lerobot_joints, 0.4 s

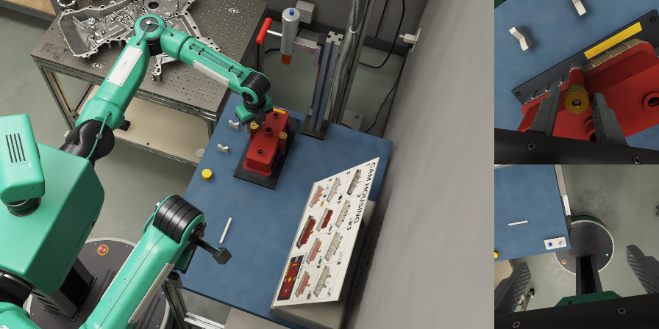R joints 126 15 -79 77 -57 115 -107, 501 -18 524, 0 0 -100, 0 -100 0, 110. L joints 52 93 -53 106 91 -89 154, 440 583 130, 0 0 -100, 64 77 0, 36. Torso joints 625. Base. Camera 747 -351 1672, -16 45 -88, 94 34 1
{"right_j1.pos": 126.2, "right_j2.pos": 14.8, "right_j3.pos": -79.3, "right_j4.pos": 77.2, "right_j5.pos": -57.4, "right_j6.pos": 114.6, "right_j7.pos": -106.9, "right_grip.pos": 100, "left_j1.pos": 51.9, "left_j2.pos": 93.0, "left_j3.pos": -52.6, "left_j4.pos": 106.4, "left_j5.pos": 91.4, "left_j6.pos": -88.9, "left_j7.pos": 154.0, "left_grip.pos": 33, "t1.pos": 625.3, "forward.pos": 0.0, "left.pos": 0.0, "turn_left.pos": 0.0}

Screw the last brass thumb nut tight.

{"right_j1.pos": 126.2, "right_j2.pos": 14.8, "right_j3.pos": -79.3, "right_j4.pos": 77.2, "right_j5.pos": -57.4, "right_j6.pos": 114.6, "right_j7.pos": -106.9, "right_grip.pos": 100, "left_j1.pos": 51.4, "left_j2.pos": 93.0, "left_j3.pos": -52.1, "left_j4.pos": 106.6, "left_j5.pos": 91.2, "left_j6.pos": -88.8, "left_j7.pos": 132.1, "left_grip.pos": 0, "t1.pos": 625.3, "forward.pos": -0.1, "left.pos": 0.0, "turn_left.pos": 0.0}
